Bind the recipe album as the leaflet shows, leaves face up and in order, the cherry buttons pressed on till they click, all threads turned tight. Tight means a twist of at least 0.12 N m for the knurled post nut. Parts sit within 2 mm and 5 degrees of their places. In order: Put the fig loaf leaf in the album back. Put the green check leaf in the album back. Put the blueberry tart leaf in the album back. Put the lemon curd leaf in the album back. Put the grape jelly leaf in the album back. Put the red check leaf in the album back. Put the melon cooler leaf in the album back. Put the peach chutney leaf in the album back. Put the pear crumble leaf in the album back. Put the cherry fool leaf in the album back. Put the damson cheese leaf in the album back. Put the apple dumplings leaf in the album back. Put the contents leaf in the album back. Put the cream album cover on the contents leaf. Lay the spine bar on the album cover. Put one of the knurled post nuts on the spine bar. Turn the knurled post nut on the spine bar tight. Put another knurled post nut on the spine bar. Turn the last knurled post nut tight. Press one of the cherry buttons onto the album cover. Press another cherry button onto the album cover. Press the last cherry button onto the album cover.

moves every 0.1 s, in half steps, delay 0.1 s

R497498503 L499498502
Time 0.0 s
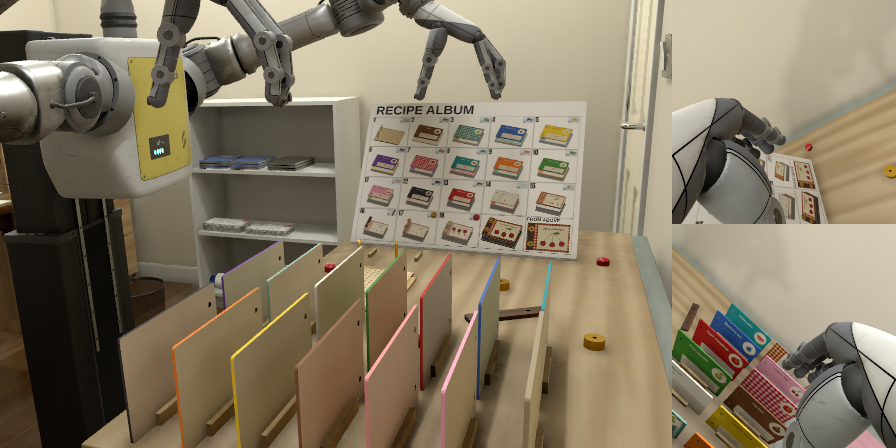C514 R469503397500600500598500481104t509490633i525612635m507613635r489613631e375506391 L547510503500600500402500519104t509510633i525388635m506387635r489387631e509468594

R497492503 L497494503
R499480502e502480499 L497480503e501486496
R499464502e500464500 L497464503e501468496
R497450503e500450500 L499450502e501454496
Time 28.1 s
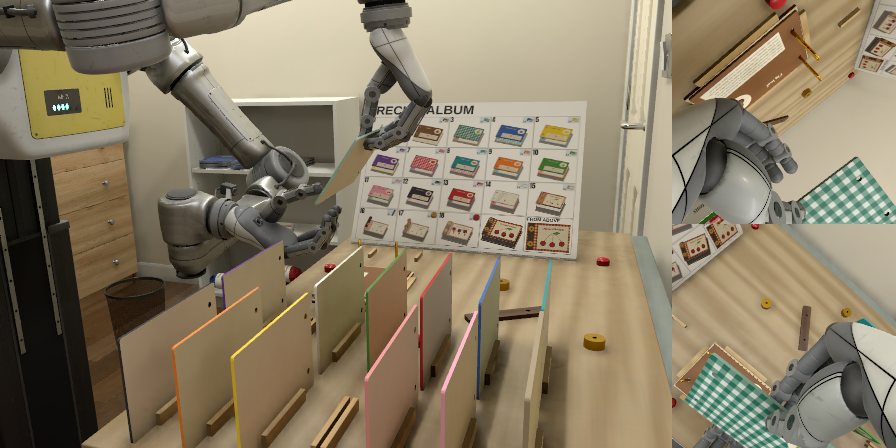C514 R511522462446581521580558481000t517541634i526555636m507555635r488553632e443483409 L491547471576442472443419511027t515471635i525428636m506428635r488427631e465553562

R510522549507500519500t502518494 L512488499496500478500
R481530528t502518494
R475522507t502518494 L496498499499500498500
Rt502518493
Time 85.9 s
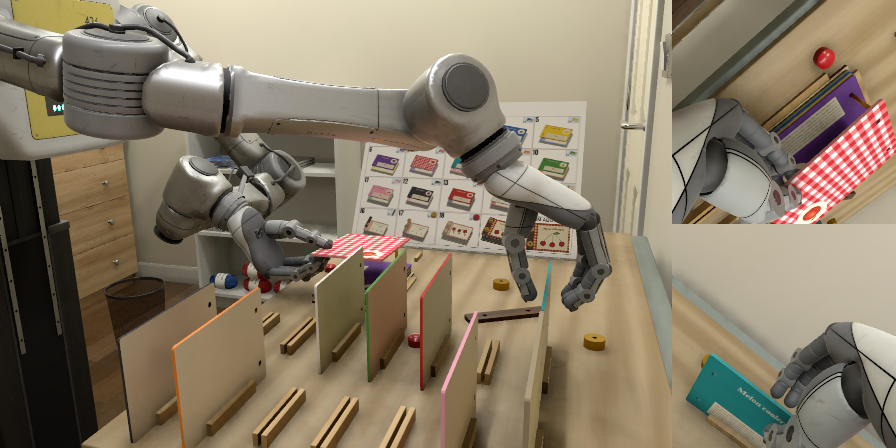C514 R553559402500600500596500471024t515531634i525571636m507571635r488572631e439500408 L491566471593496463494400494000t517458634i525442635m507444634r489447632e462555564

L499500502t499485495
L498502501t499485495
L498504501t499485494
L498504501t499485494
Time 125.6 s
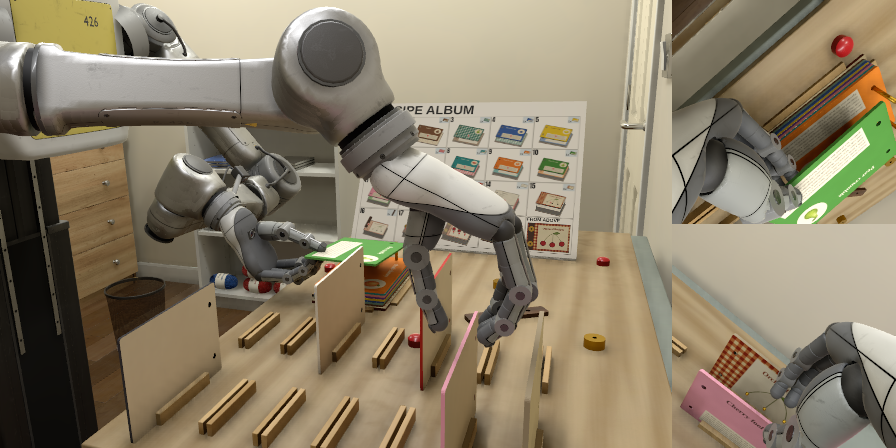C514 R522549365500600500596500472024t515531634i525571635m507571635r488571631e408496377 L488566465593498462496400495000t517458634i525443636m507445634r488448632e460556560

Lt499485494
Lt499484494
Lt499484494
R499500502 L501498502t499484494
R501516504 L501498504501498498500t499485494
R502536508500502500500 L502498508503496495500t499485494
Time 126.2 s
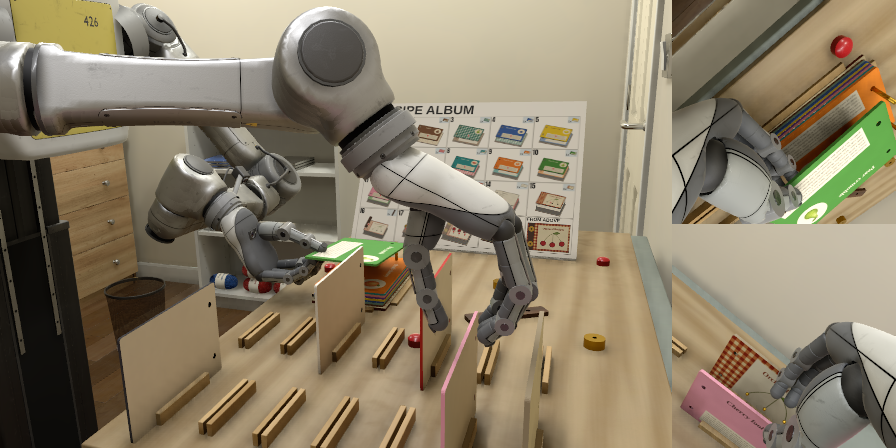C514 R522549365500600500596500472024t515531634i525571635m507571635r488571631e408497377 L488566466593498462496400495000t517458634i525443636m507445634r488448632e460556560

R500546506e510520512 L506500521t499485494
R499538504 L512502534t499484495
R499520502 L510502535t499484495
R497506505 L506500521t499484495
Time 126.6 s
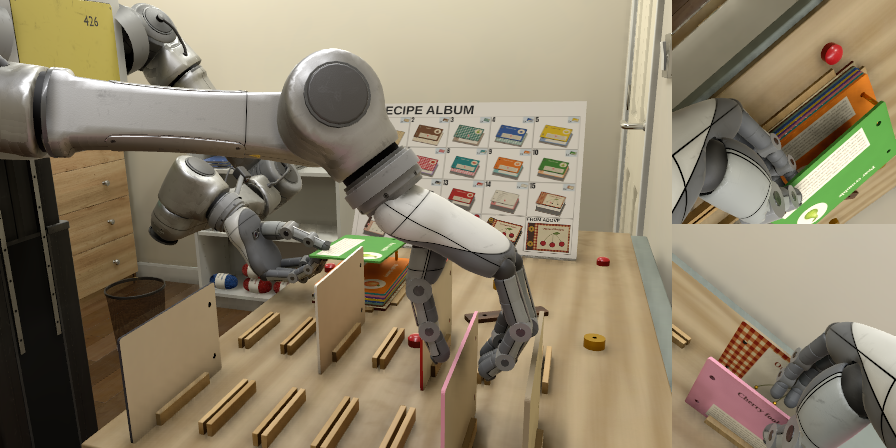C514 R523557365500600501596500471024t515531634i525571635m507571635r488571631e409500378 L490566468593497464494400494000t517458634i525443636m507445634r488448632e461556563

L500498508t499484494
L499500502t499484494
L499502502t499484494
R499498502 L501504502t498485494
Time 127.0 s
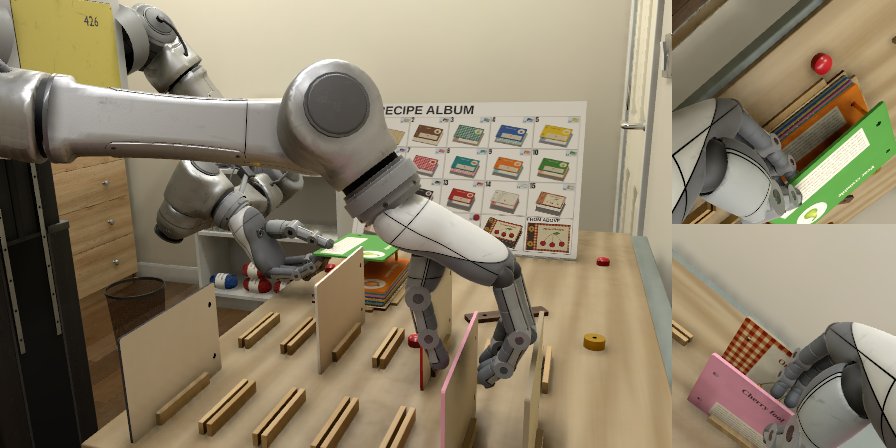C514 R522559366500600500596500471024t515531634i525571635m507571635r488571631e409501378 L491566472593497464494400494000t517458634i525443636m507445634r488448632e461556565

L499504502t498485494
L499504502t498485494
L499502502496500501500t498484494
L499498504492500502500t498484494
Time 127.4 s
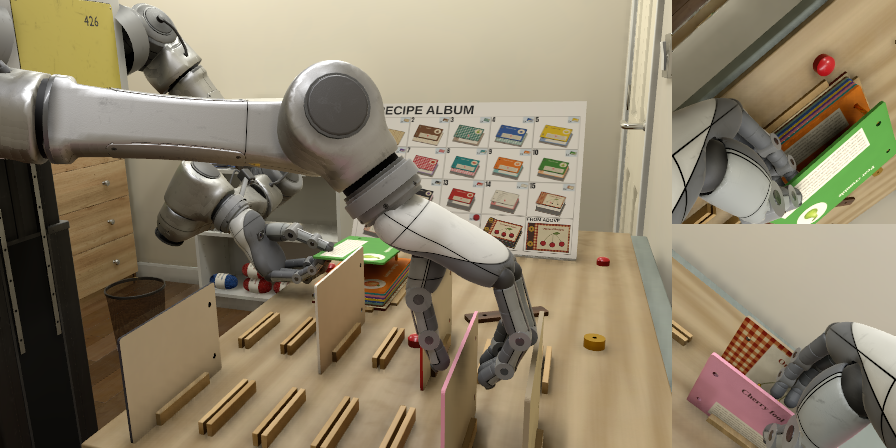C514 R523559366500600500596500471024t515531634i525571635m507571635r488571631e409501378 L491568471593497464494400494000t517458634i525443636m507445634r488448632e461556565

L499498504485500504500t498485494
L499498504479500508500t498485494
L499498504483500507500t498485495
Lt498485495
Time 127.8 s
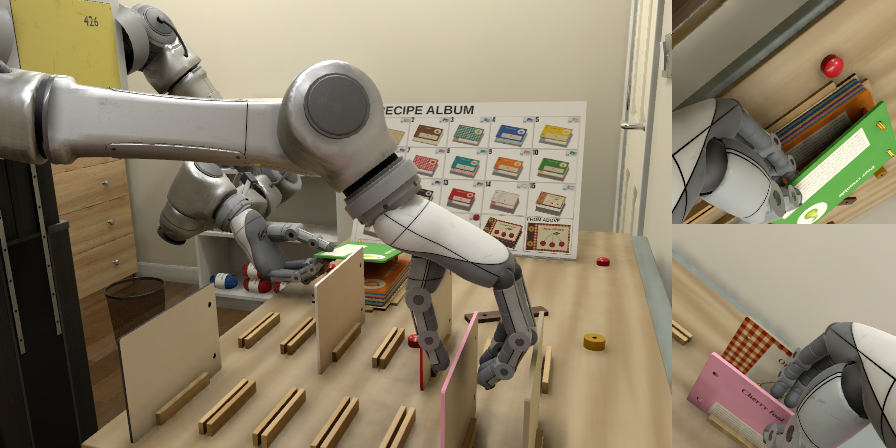C514 R523559365500600500596500471024t515531634i525571635m507571635r488571631e409501378 L491568472593497464498400503000t517458634i525443636m507445634r488448632e460557568

Lt498484495
Lt498484494
Lt498484494
Lt498485494
R499496504 Lt498485494
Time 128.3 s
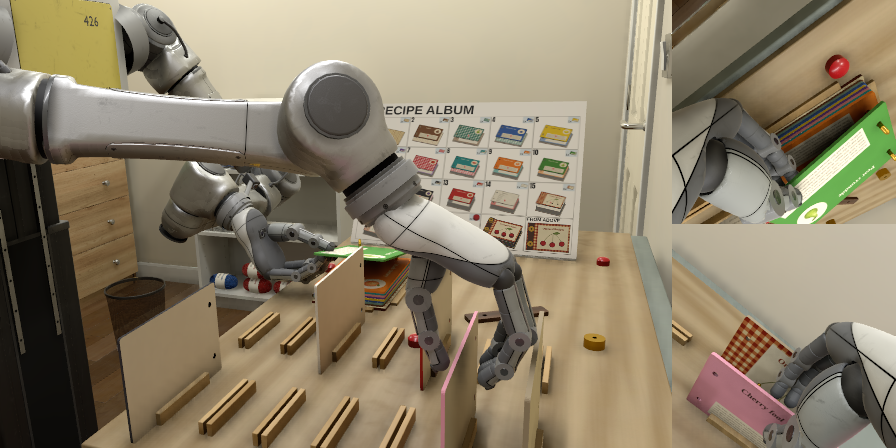C514 R523559365500600500596500471024t515531634i525571635m507571635r488571631e409501378 L491568472593497464499400507000t517458634i525443636m507445634r488448632e459557569

R500496506 L497498505t498485494
Lt498485494
Lt498485495
Lt498485495
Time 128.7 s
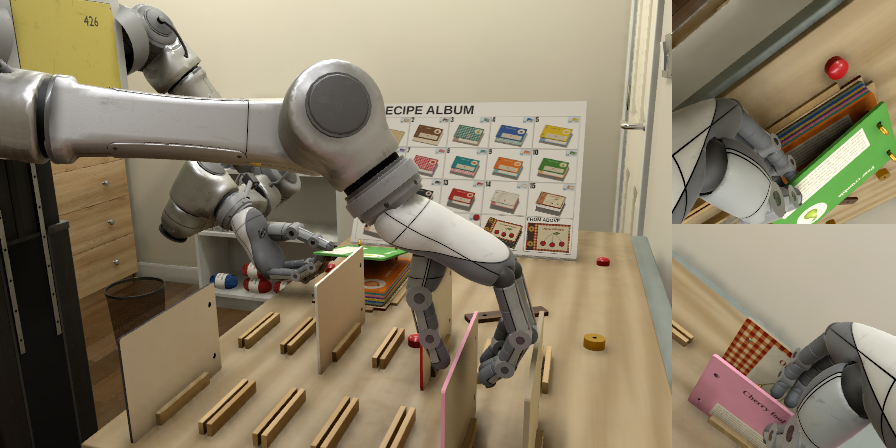C514 R523559366500600500596500471024t515531634i525571635m507571635r488571631e409501378 L491568472593497464499400507000t517459634i525443636m507445634r488448632e459557570

Lt497485494
Rt500503500i500497500m500497500r500497500 Lt498491497i499506497m500502499r500501500
Rt501505500i500496500m500495500r500495500 Lt500499500i500501500m500501500r500501500
Ri500495500 L499498502504500505500t500501500i500499500m500499500r500499500
Rt501504500i500495500m500495500r500495500 L498500501508500521500
Rt500503500i500495500m500495500r500495500 L496500501513500532500i500499500m500498500r500498500
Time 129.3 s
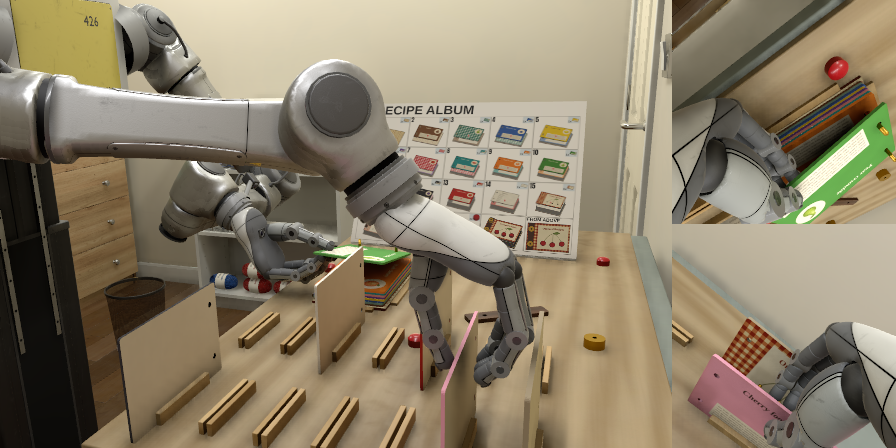C514 R523559366500600500596500471016t516535634i525567635m507567635r488567631e409501378 L491568472593498464500400506001t517460635i525442636m507444634r488448632e459557569

Rt500503500i500495500m500495500r500495500 L494500502515500537500t500501500i500499500m500498500r500498500
Rt501503500i500495500m500495500r500495500 L494500500515500537500t499504500i500496500m500496500r500495500
Rt501503500i500495500m500495500r500495500 L492502500513498538500
Rt501503500i500495500m500495500r500495500 L490502501511498532500t500501500
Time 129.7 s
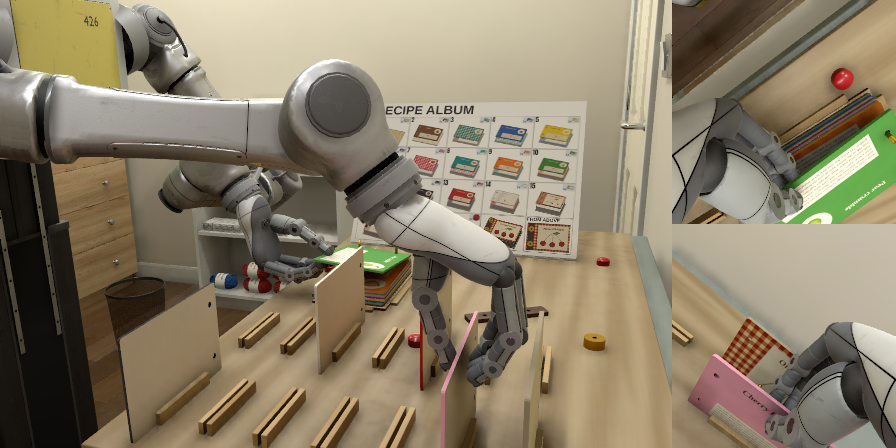C514 R523559366500600500596500471007t516538634i525561635m507561635r488562631e409501378 L490569472591521465521402497004t517461634i525441636m507442634r488445632e460556565

Rt501503500i500496500m500496500r500496500 L490498501508498521500r500500499
Rt500501499i499498499m500500499r500496500 L490496501505500509500t500498500r500501500
Rt501508497i499496498m500499499r500496500 L490498503r500501500
Rt501515495i498493497m499497498 L488498503
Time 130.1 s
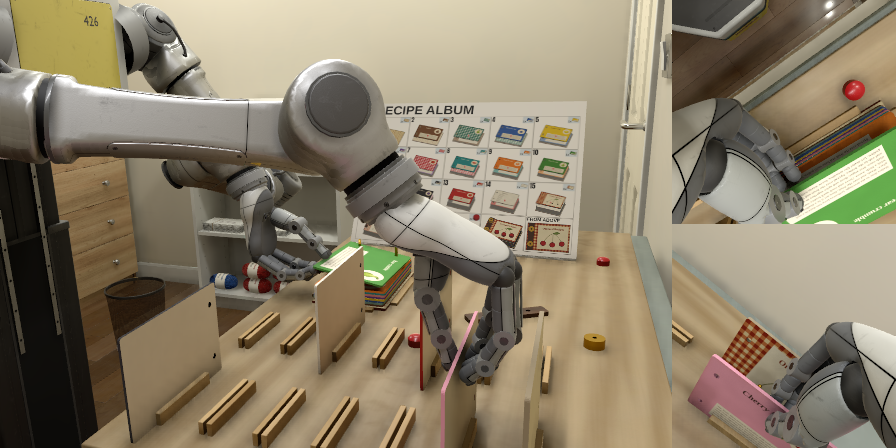C514 R523559366500600500596500471001t517540634i525557636m507556636r488556631e409501378 L488570472586540467539408491009t516463634i525438636m507439634r488442631e461556561

Rt501516494i498491496m499496498r500497499 L488498501
Rt501515494r500496498 L486498502
Rt501515494m500496498 L488498501i500498500m500498501r500497500
Rt501515495 L490498503m500497501r500493500
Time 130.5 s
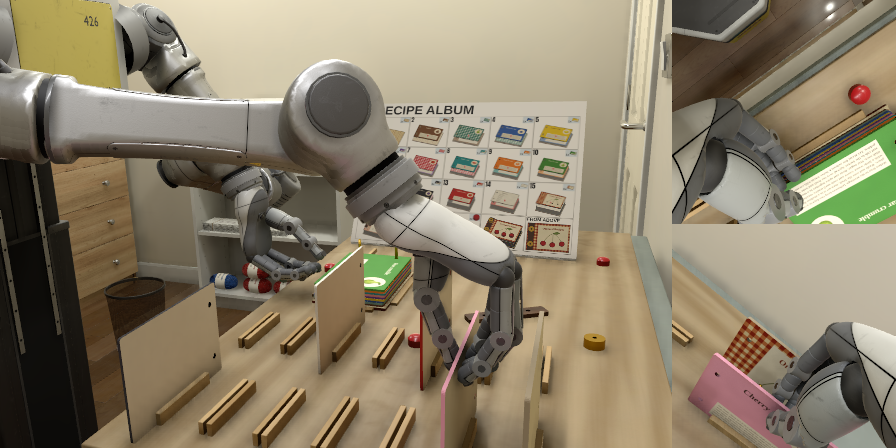C514 R523559366500600500596500471000t517542633i524557635m506556634r488554632e409501378 L486570472585541467540409490008t516462634i525438636m507439634r488442632e460556561

Rt501515495 L494498502t500501500
Rt501515495
Rt501515495 Lm500499500
Rt501515495
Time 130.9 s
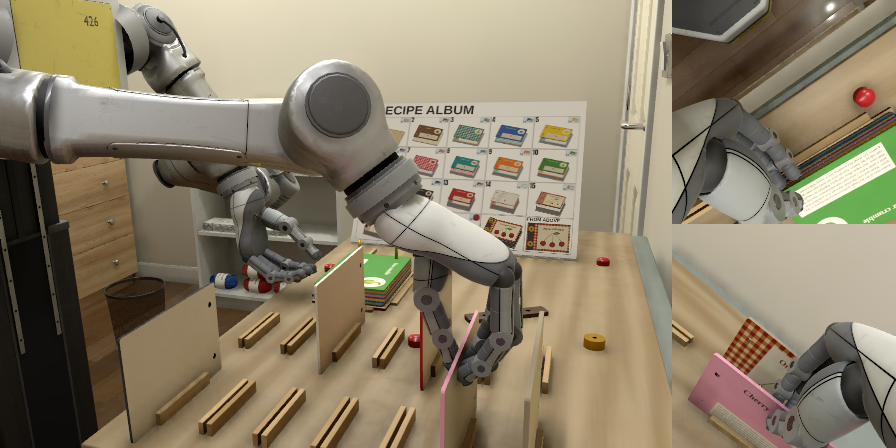C514 R523559366500600500596500471000t517541634i524556635m506556634r488554631e409501378 L484570472585541467540409490011t516463634i525436636m507437635r488435632e459557560

R497476503t500515495 L497490505498500494500t500502500i500498500m500497500r500498499
R497432505t500515495 L492472507496498480500t499506500i500494500m500494500r500494499
R499392504t500515495 L487458506492498467500t499508500i500493500m500492500r500492500
R499376504t500515495 L485452506491500463500t499506500
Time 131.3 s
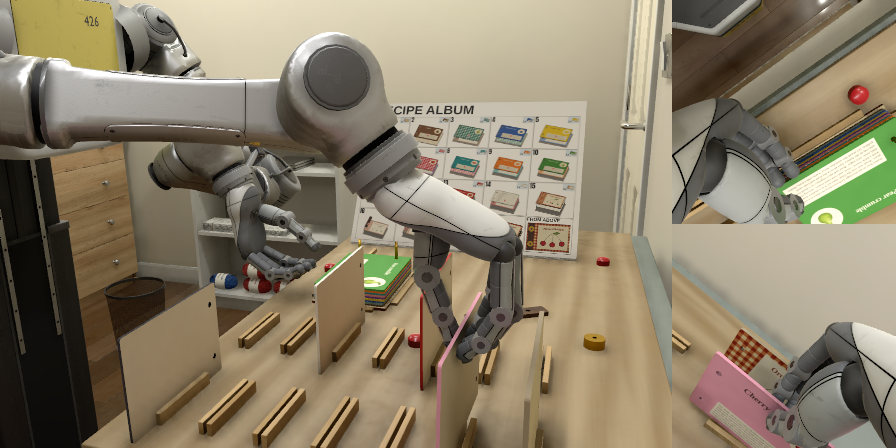C514 R523554366500600500596500471000t517542634i524557635m506556634r488553631e409498377 L484568472588535468534407491016t516465634i525433636m507433635r488433631e460556560

R498382507t500515495 L488454508491500463500
R498384513501500502500t500515495e512436499 L493460506491498463500
R498400536502500508500t500515495e519440507 L501468502491498461500
R499428569504500513500t500515494 L508476500493500460500
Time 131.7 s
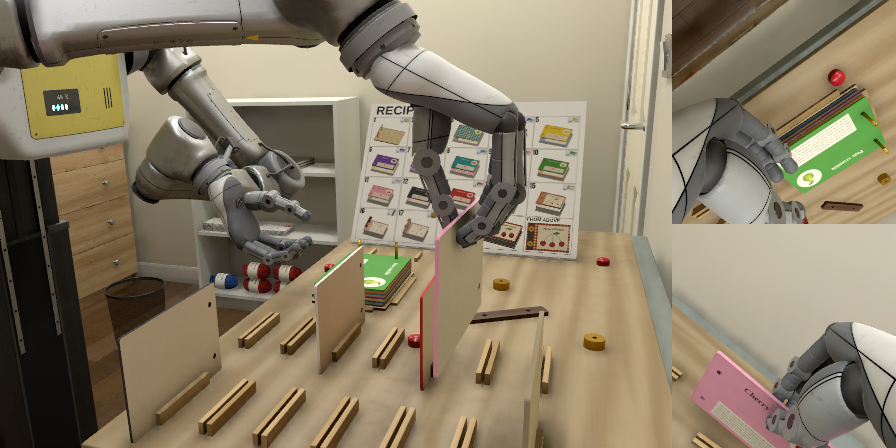C514 R523527368500600500596500471000t517542634i524557635m506556634r488553631e409486375 L482557473594506467506400498027t515471634i525428636m507427635r488427631e462554560

R500462600508500521500t500515494 L515482500493500462500
R500486615509498524500t499515494 L517486501491498463500
R499498619509498524500t499514495 L518486499491498463500
R497500620509498524500t499514495 L518486499493500462500
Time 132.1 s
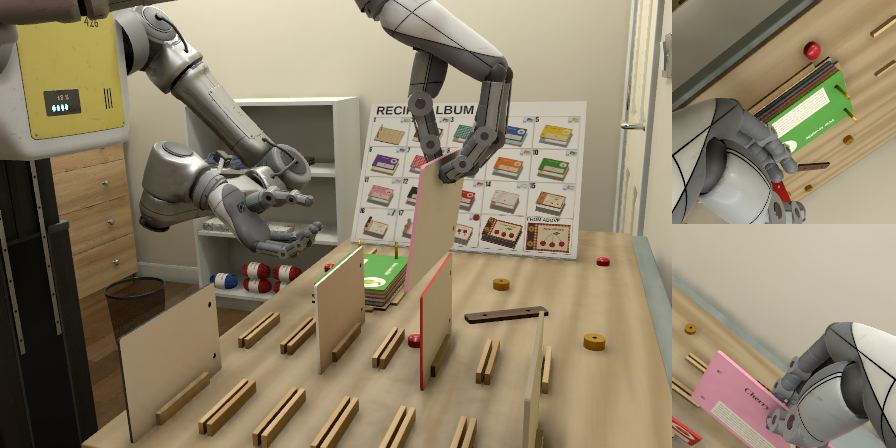C514 R522520387486599506595515472000t517542634i524557635m506556634r488553631e415480379 L485552472592479468479402503027t515471634i525428636m507427635r488427631e466552560

R497502620509500524500t499515495 L520486496493500462500e508492506
R497500620511498524500t499515495 L520486498491500463500e496502509
R497502620511498524500t499515495 L518488499491500463500e494506508
R497502618509498524500t499515495 L518486499493500462500
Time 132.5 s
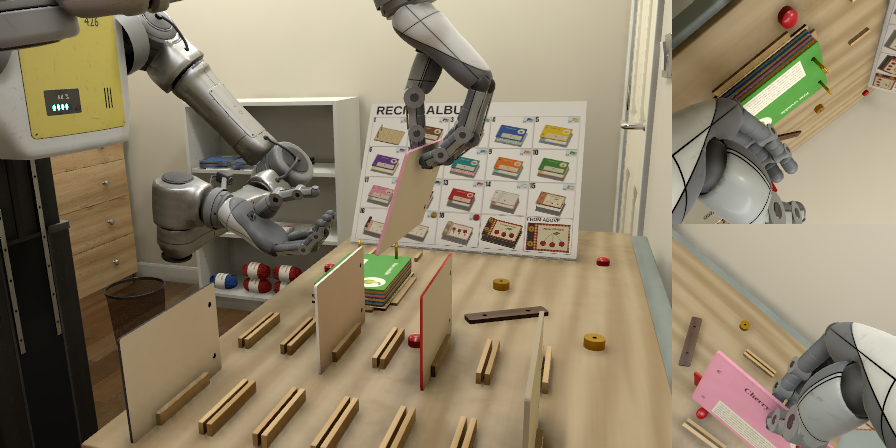C514 R521521411470595512591532474000t517542634i524557635m506556634r488553631e425478387 L489548471584454471454412508027t515471634i525428636m507427635r488427631e467550561

R498502617509500524500t499515494 L520486498493500462500
R498502617509500524500t499515494e558492571 L522484498491500463500
R498502617509498523500t499515494e555492574 L518488499494500471500
R497500618511498522500t498515495e551496577 L508492500497500484500
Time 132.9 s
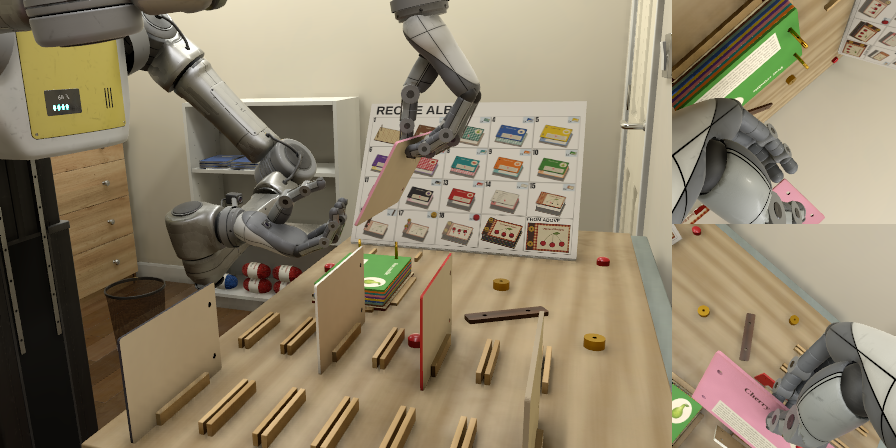C514 R520522435454587518584549477000t517542634i524557635m506556634r488553631e436477399 L493545471569432474433427512027t515471634i525428636m507427635r488427631e468549561

R495500618511498522500t498515495e553502583
R494502616509498523500t498515495m500497499e548502588
R493506612509498523500t498515494i499491497e543504592
R490510603508500521500t498515494e535508584
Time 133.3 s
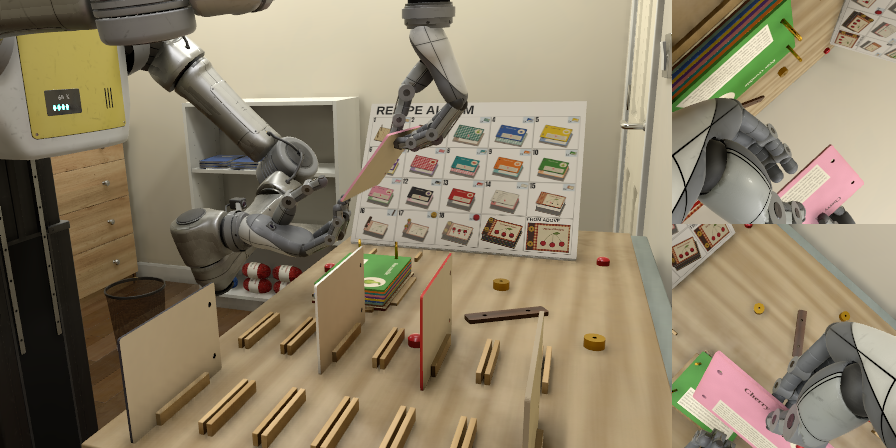C514 R519522459441577523576563482000t517542634i524557635m506556635r488553631e446477415 L494544471566429474430430513027t515471634i525428636m507427635r488427631e469548560

R480518581506500515500t498515494e522516554
R469528551t498515494e506522513
R467528522502500501500t498515494e494520485
R478516504t498515494e497516490
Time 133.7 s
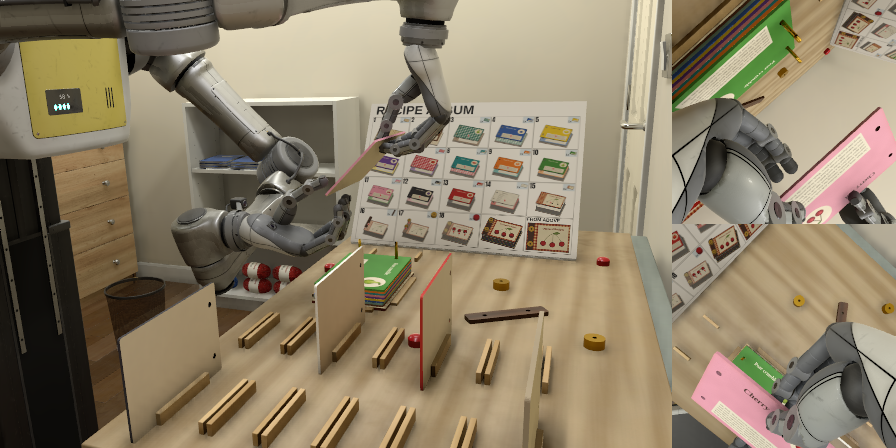C514 R515526473434571525570570485000t517542634i525557636m506555635r488553631e450479425 L494544471566429474430430513027t515471634i525428636m507427635r488427631e469548560

Rt498515494r501498499e500506500
Rt498515494
Rt498515494
Rt498515494 Lt501496500i500505500m500503500r500504500
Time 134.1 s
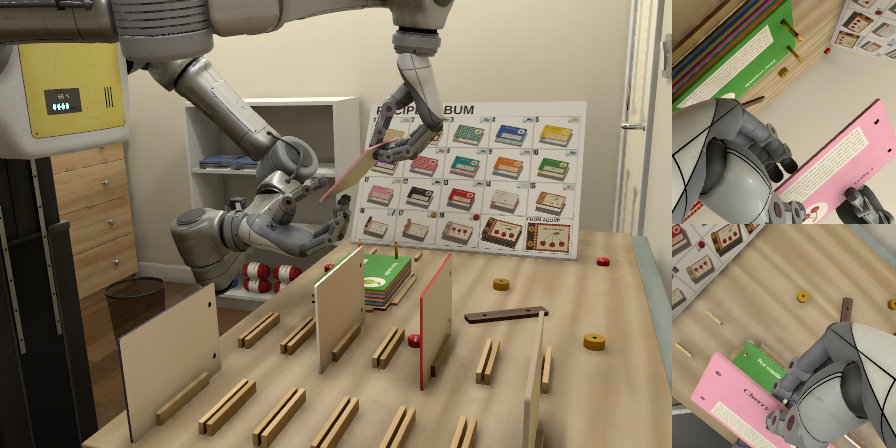C514 R513528474434571526570570485000t517542634i525557636m506555635r489553631e449481422 L494544471566429474430430513027t515471634i525428636m507427635r488427631e469548560

Rt498515494 Lt501494500i500506500m500505500r500505500
Rt498515494 Li500507500r500506500
Rt498515495 Lt501495500i500507500m500505500r500506500
Rt498515495 Lt501496500i500507499m500505500r500506500
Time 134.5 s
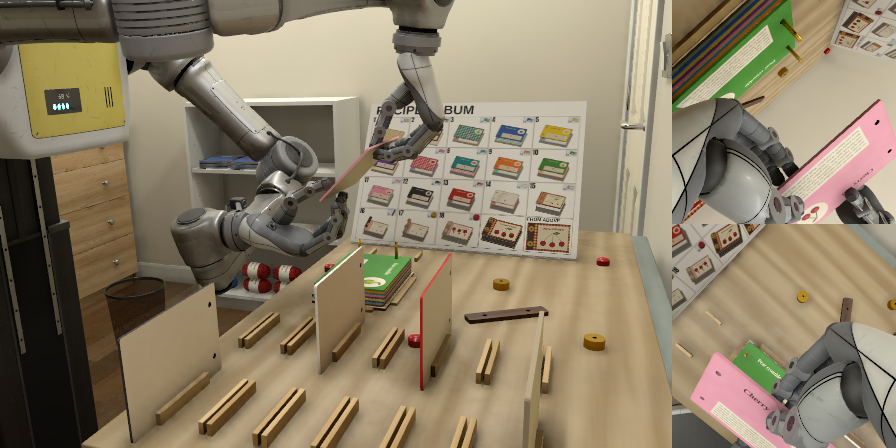C514 R513528474434571526570570485000t517542634i525557635m506555635r489553631e449481422 L494544471566429474430430513016t516465634i525435636m507432635r488433632e469548560

Rt498515495 Lt501496500i500507499m500505500r500506500
Rt498515494 Lt501496500i500506500m500505500r500506500
Rt498515494 Lt501496500i499505500m500505500r500506500
Rt498515494 Lt500498500i499501500m500505500r500505500
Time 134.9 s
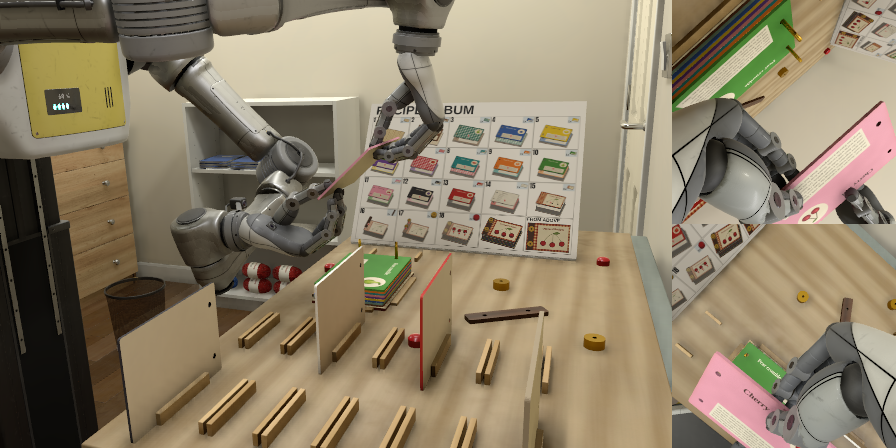C514 R513528474434571526570570485000t517542634i525557636m506555635r489553631e449481422 L494544471566429474430430513005t517461634i526442636m507439635r488441632e469548560

Rt497515494 Lt500501500m500505500
Rt497515494 L498498501500498500500t500496499i499504499m500500499r500504500
Rt497515494 Lt501489497i499508498m500501499r500504500
Rt497515495 Lt502483494i498511496m499502498
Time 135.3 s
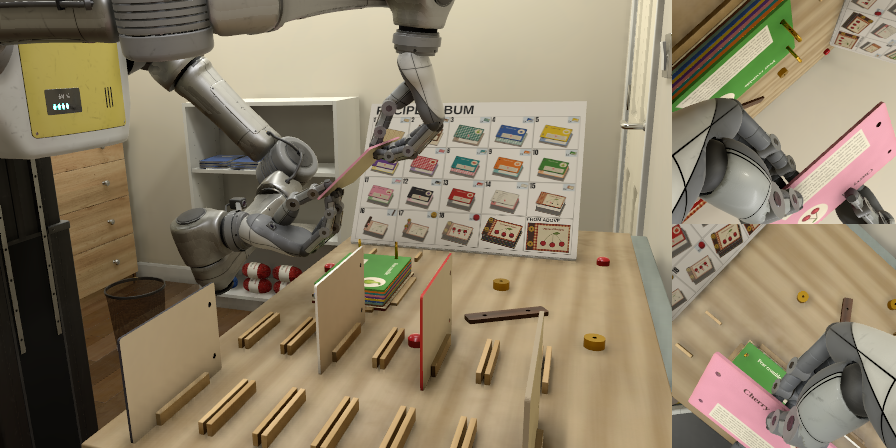C514 R514528474434571526570570485000t517542634i525557635m506555635r489553631e449481422 L494544471566429475430430512002t517461635i525443636m507443635r488446632e469548560

Rt497515495 Lt502482494i498512495
Rt497515495 Lt501483494i497513495m500503499r501504498
Rt497515494 Lt501483494r501505498
Rt497515494 Lt501483494
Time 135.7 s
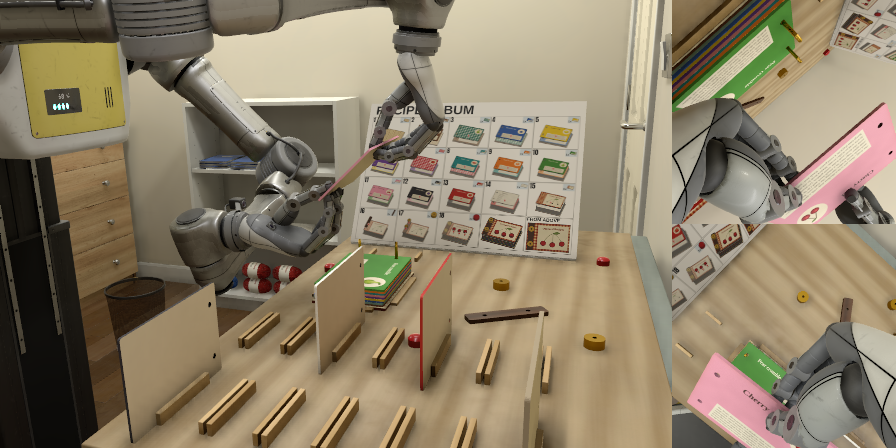C514 R514528474434571526570570485000t517541634i525556635m506555635r489553631e449481422 L494544471566430475430430512000t517458634i525443636m506444634r489447632e469548560

Rt497515494 L498498499t501483494r500503498
Rt497515495 Lt501483494
Rt497515495 Lt501483494
Rt497515495 Lt501483494
Rt497515494 Lt501483494r500502499
Rt498512496i498494498r500498499 Lt501483494
Rt499505498i499498499m500499499r500499500 Lt501483494
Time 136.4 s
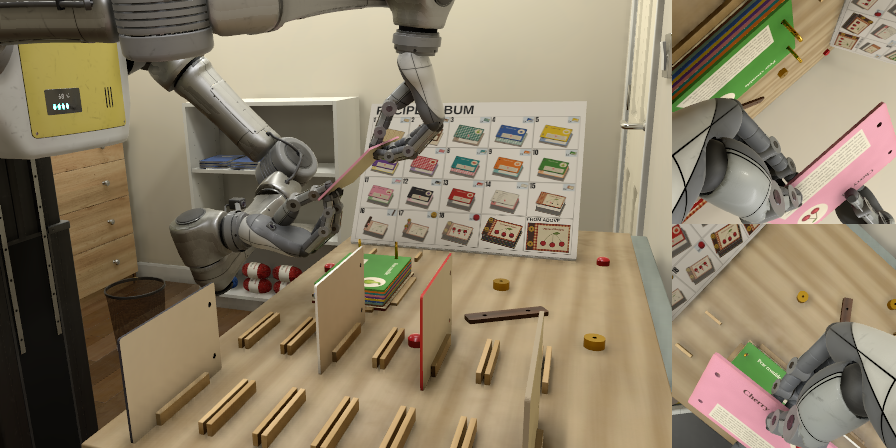C514 R513528473434571526570570485000t517541634i525556635m506555635r489553631e449481422 L494544471566429475430430512000t517459634i524444636m507445634r489448631e469548559

R498498501t500499500i501500500m500501500r500501500 Lt501483494
Ri501500500 Lt501483494
R498496499i500501500m500501500r500501500 Lt501483494
R502480477499500496500t500499500m500501500r500501500 Lt501483494
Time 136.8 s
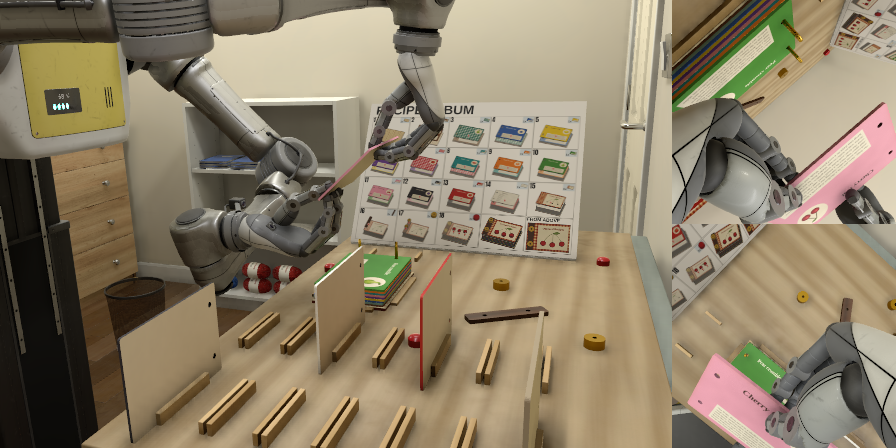C514 R514528474434571526570570485001t517540634i526558636m507556635r489554631e449481423 L494544471566430475430430512000t517459634i524444636m507445634r489447631e469548559

R503466451495500491500t500498500i500503500m500503500r500503500 L498498499t501483494
R477474428493502483500t499493499i500508499m500508500r500508500 L493506496505502511500t501483494
R443496419492500479500t499491500i500511500m500512501r500511500 L485514492509502524500t501483494
R421510413491500477500t499492500i500510500m500510501r500513500 L481518491511502532500t501483494
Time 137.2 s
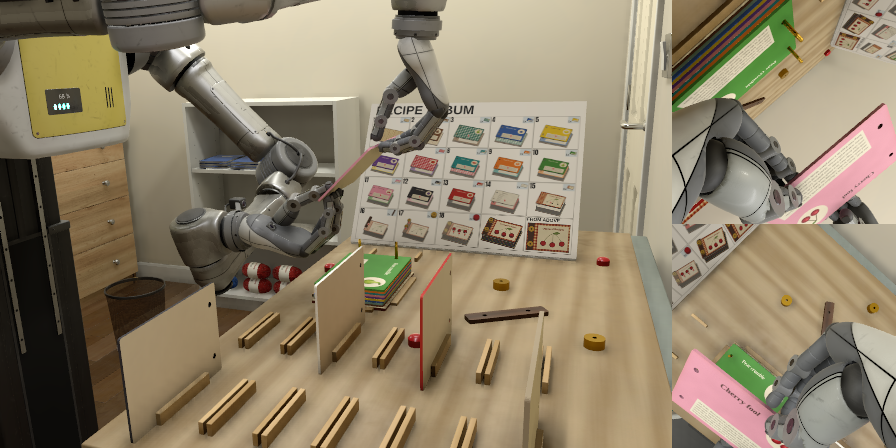C514 R513524465439576524574565483007t516537634i525561635m507560635r489558631e446479415 L494545470568432474432428512000t517459634i524444636m507445634r489448631e469548560

R416514412491500477500t499496500m500506500 L483518490512502534500t500483494
R419514413491502477500t500500501i499503500 L485520492510502535500t500483494
R422514416490502480500m500501500e407512408 L486520494510502535500t500484494r500502499
R424514416490500480500t500501500i499500499e403506418 L486520494510502535500t500484494i498513495
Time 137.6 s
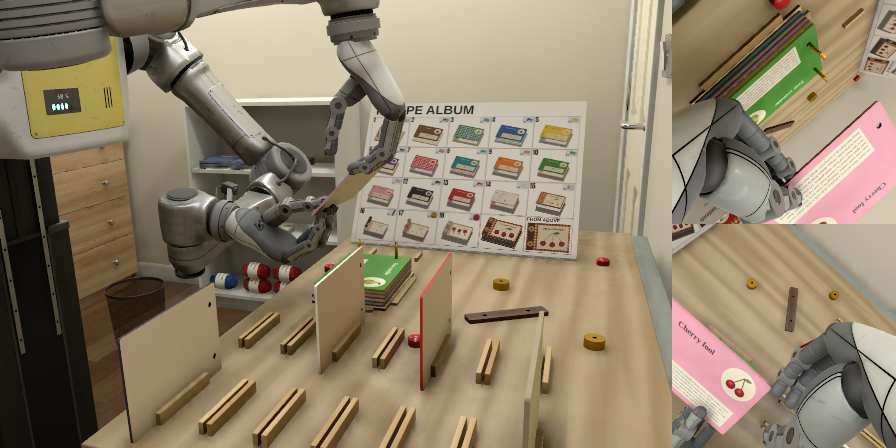C514 R498527447453586519584550479025t515530634i525572636m507570635r489571631e428483390 L491550468581452468451413506000t517458634i524443636m507444634r489447631e466551560

R422516416492500479500i500499500e394506422 L486520494512502534500t500483494
R421516415492500479500 L488526493512502534500t500483494
R421514415492502479500 L490530495510502535500t500483494i498512495
R422514416489502478500i500499500 L494540500509502533500t500483494
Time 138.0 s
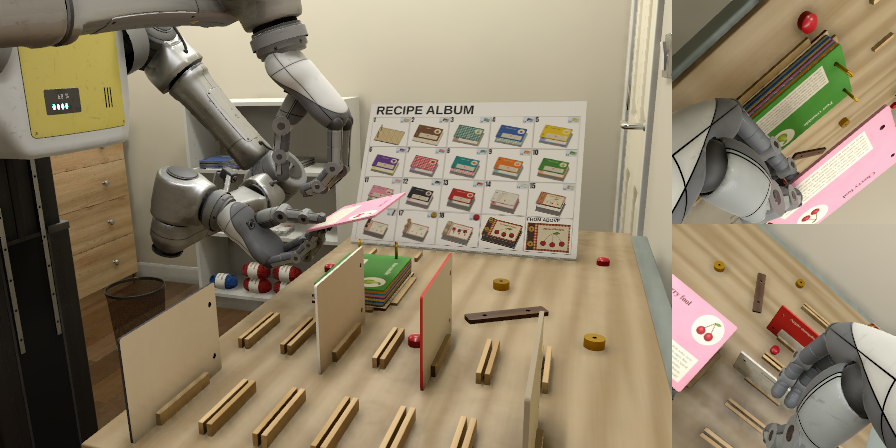C514 R485530431466593514590537476024t515531634i524572635m507571635r489571631e406484373 L489555466589472464470405500000t517459634i525444636m507445634r489447631e463554559

R422516418489500478500 L497546503508502529500t500483494i497511496
R420516419489500478500 L499532504506500519500t500483494
R422518416492500479500 L499512502t500483494
R422522416492502479500 Lt500483494
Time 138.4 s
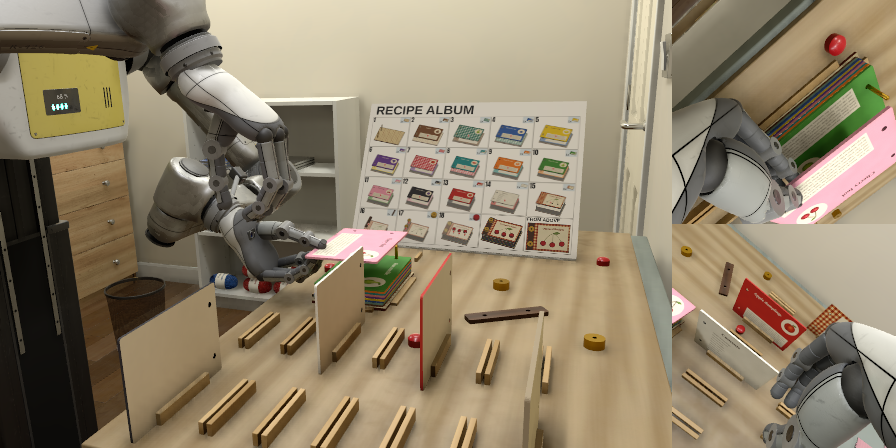C514 R468534411484599506595517473024t515531634i525571636m507571635r489571631e378483363 L488565466592495462493400494000t517459634i525444636m507445634r489447632e460556560

R425528420492502479500 Lt500483494
R443554441493502483500e402488501 Lt500483494
R465576464495500489500 Lt500483494
R485564485 Lt500483494
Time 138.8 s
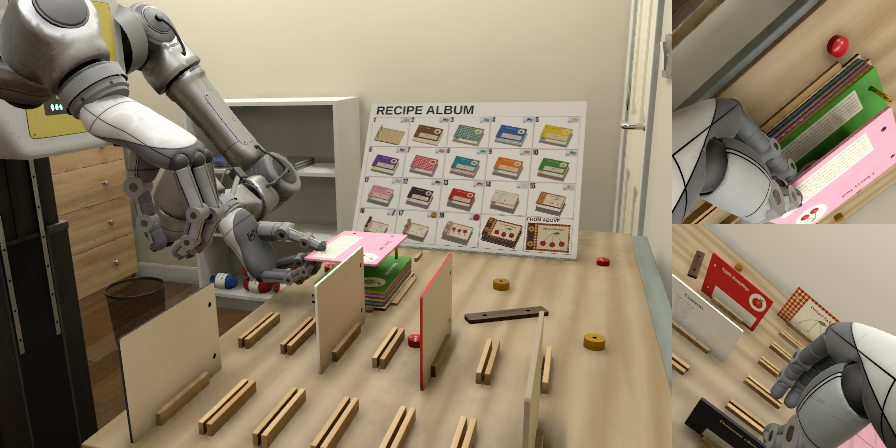C514 R454541395498600501596502472024t515531634i525571635m507571635r489571631e351479362 L488565466592496462493400494000t517459634i525444636m507445634r489447632e460556560

R495528497 Lt500483494
Lt500483494r500502499
Lt500483494
Lt500483494
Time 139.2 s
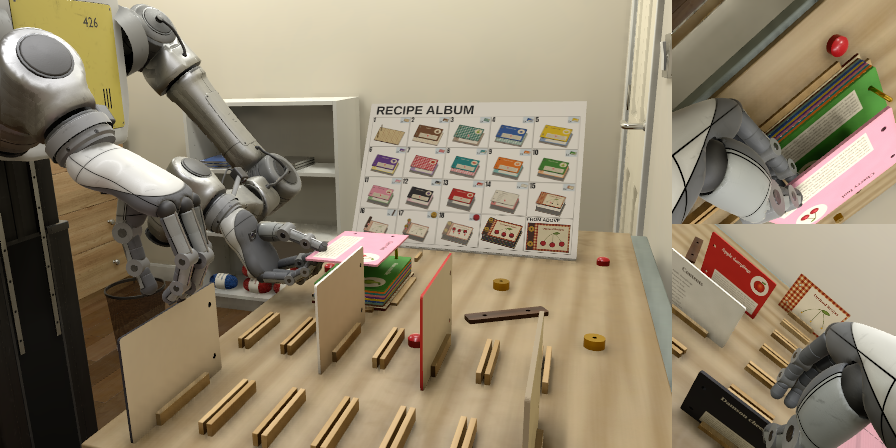C514 R452549393500600500596500472024t515531634i525571635m507571635r489571631e348482362 L488566466592496462493400494000t517459634i525444636m507445634r489447632e460556560

Lt500483494
L501500502t500483494
R501498502 Lt500483494
R501498502 L501498504t500483494
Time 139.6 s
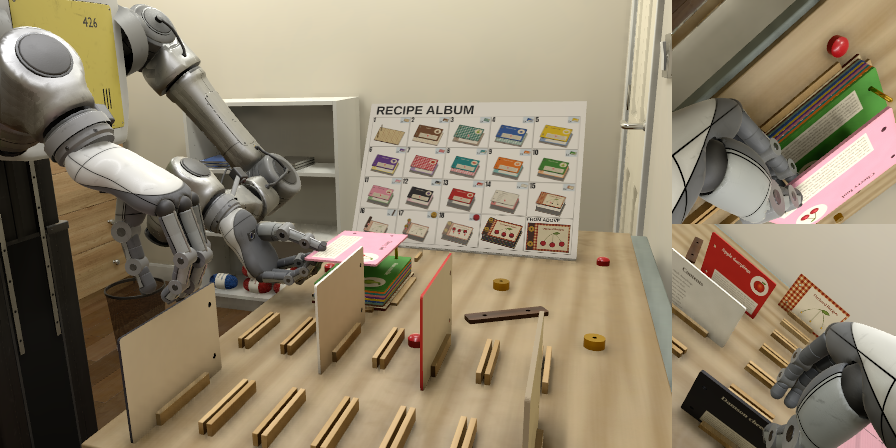C514 R452549393500600500596500472024t515531634i525571635m507571635r489571631e348482362 L488566466592496462493400494000t517459634i525444636m507445634r488447631e460556560

Lt500483494
Lt500483494
Lt500483494
R499508502 L501500510498500501500t500483494
R499528504 L508502529493498504500t500483494
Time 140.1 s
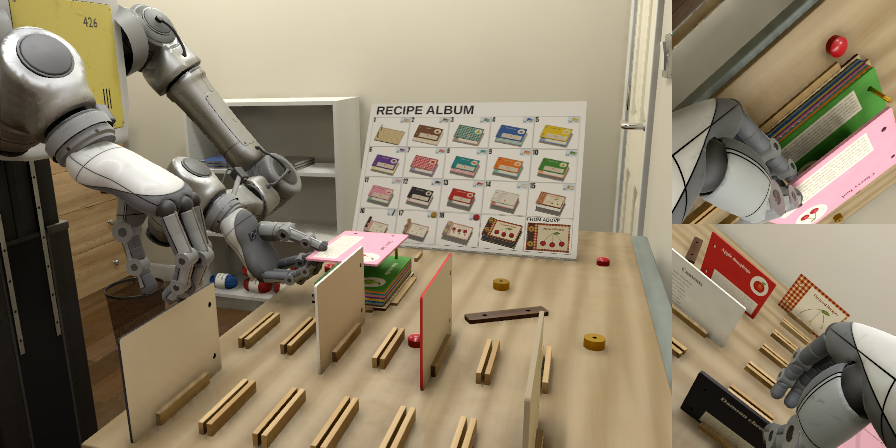C514 R452549393500600500596500472024t515531634i525571635m507571635r489571631e348482362 L489566466592496462493400494000t517459634i525444636m507445634r488447631e461556560

R502544506 L511504538489496505500t500483494
R501546504 L509502531t500483494
R499534502 L504500515t500483494
L502500506498500501500t500483494
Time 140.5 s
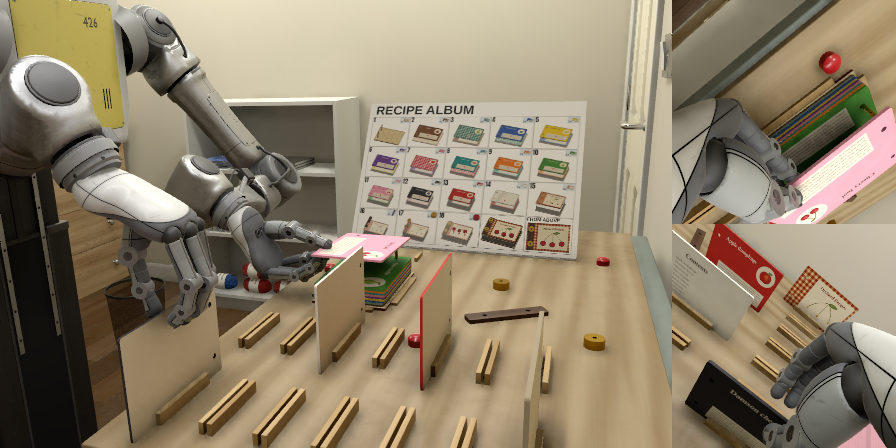C514 R453557393500600500596500472024t515531634i525571635m507571635r489571631e349488362 L490566471593497464496400499000t517459634i525444636m507445634r488447631e460557566

R499502502 L499500502t500483494
R499498502 L499500502t500483494
L499502504498500501500t499483494
L499500504494500502500t499483494
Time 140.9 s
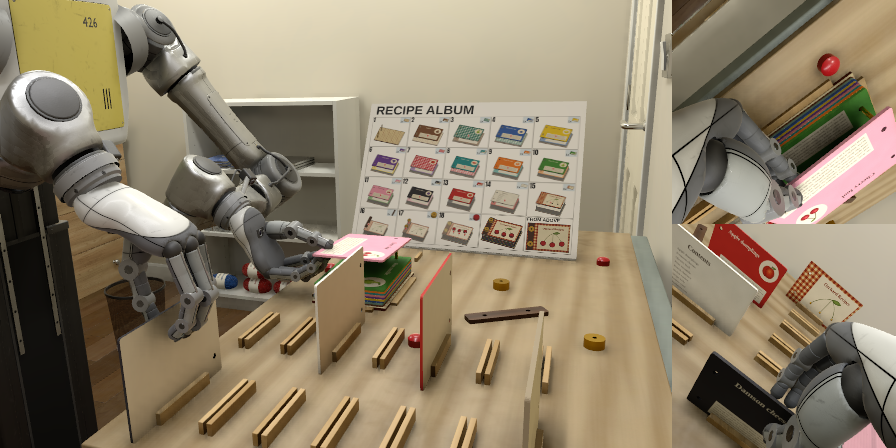C514 R453559393500600500596500472024t515531634i525571635m507571635r489571631e349489362 L491567472593497464497400499000t517459634i525444636m507445634r488447631e460557567

L499498502492500502500t499483494
L499498502492500502500t499483494
L499498502490500503500t499483494
L499498504487500504500t499483494
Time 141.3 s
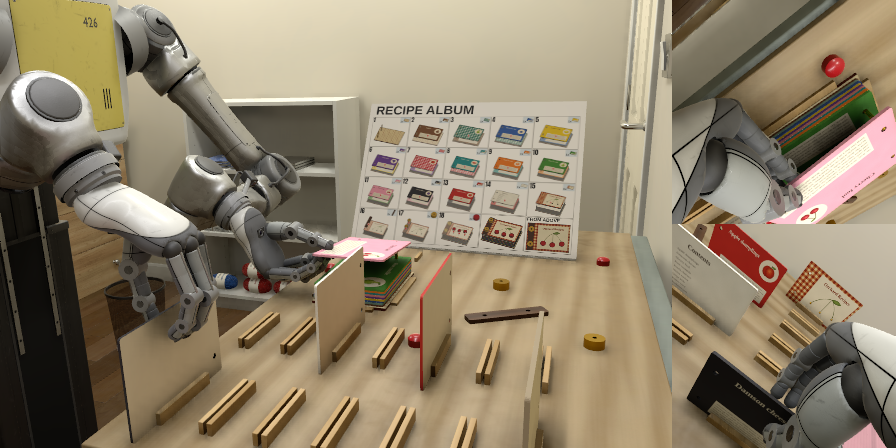C514 R453559393500600500596500472024t515531634i525571635m507571635r489571631e349489362 L491567472593497464498400504000t517459634i525444636m507445634r488447631e460557568

L499498504485500504500t499483494m499503498
Lt499483494
Lt499483494
Lt499483494m500502499r500501500
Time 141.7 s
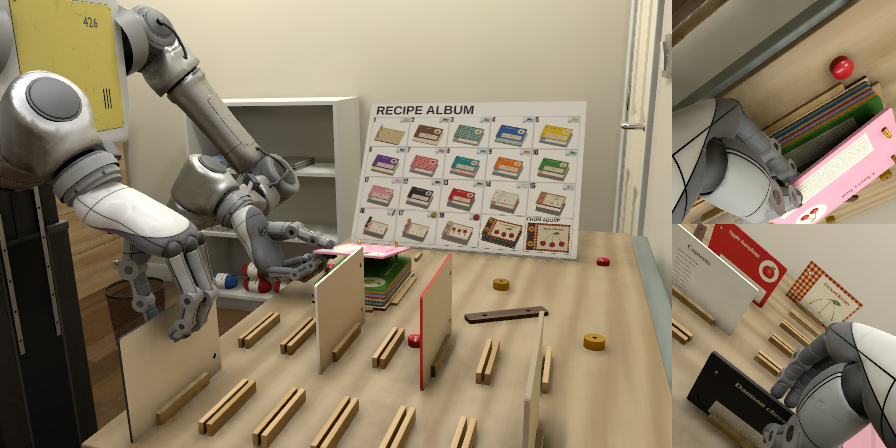C514 R453559393500600500596500472024t515531634i525571635m507571635r489571631e349489362 L491567472593497465501401512000t517459634i525444636m506445634r488447631e459558571

Lt499483494
Rt500502500i500497500m500497500r500497500 Lt499491497i499506498m500501499
Rt501504500i500495500m500495500r500495500 Lt500499500i500501500m500501500r500501500
Ri500495500m500495500r500495500 L499498502504500507500t500501500i500499500m500499500r500500499
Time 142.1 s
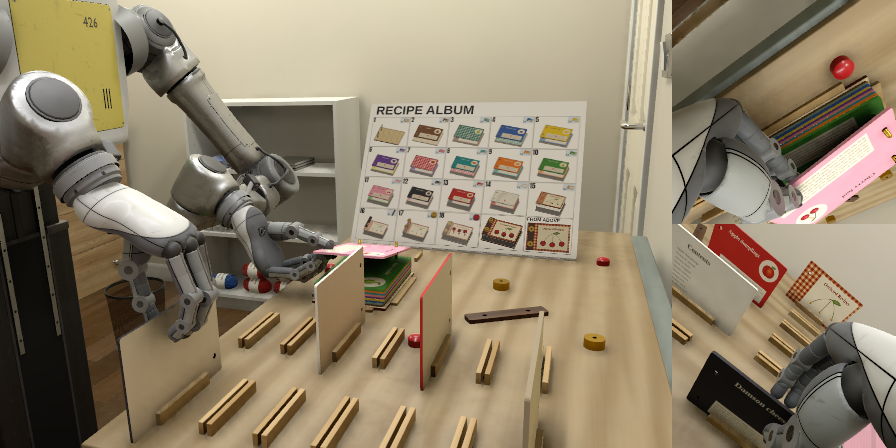C514 R453559393500600500596500472023t515531634i525570636m507570635r489570631e349489362 L491567472593496464501401512000t517459634i525444636m506444634r488446632e459558571

Rt501503500i500495500m500495500r500495500 L499500502508500521500r500499499
Rt500503500i500495500m500495500r500495500 L496500501511500532500t500500499i500496501m500498500r500498500
Rt500503501i500494500m500495500r500495500 L494500502515500537500i501493502r500498500
Rt500503501i500494500m500495500r500495500 L492500502515500537500t500503499i500492500m500496500r500495500
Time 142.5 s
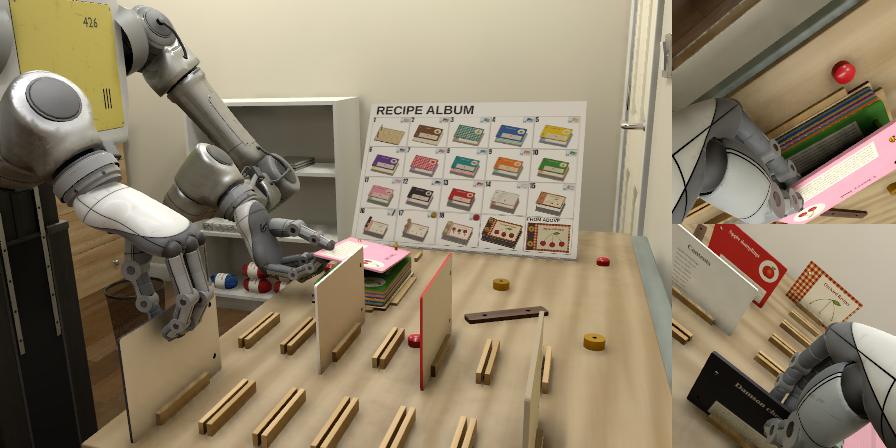C514 R453559393500600500596500472012t516535634i525563636m507563635r489564631e349489362 L491568472593510464513401507002t516462635i525445636m506443634r488445631e459557569

Rt501504500i500494500m500495500r500495500 L492500500515500537500i500491500m500495501r500491500
Rt501506500i500495500m500495500r500495500 L490500501511500532500t500502500i500495498m500495501r500492500
Rt501506500m500496500 L490498501508498521500t500499500
Rt500504498i499496498m500499499r500496500 L490498503505498511500i500500499m500498500
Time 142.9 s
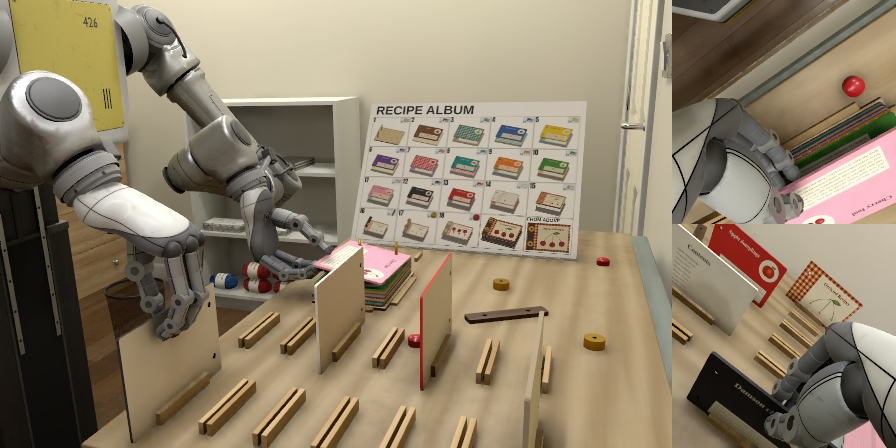C514 R453559393500600500596500472002t517539635i525557636m507557636r489557632e349489362 L489570472587536466537407497012t516464634i525435636m506438635r488436632e461556564

Rt501510496i498493497m500498498r500495500 L490498503m500499500
Rt502516493i498490495m500497497 L490498503
Rt502518494i498490496r500497498 L488498501
R499496502498502501500t501517494i498489496m499497499r500496498 L488498501
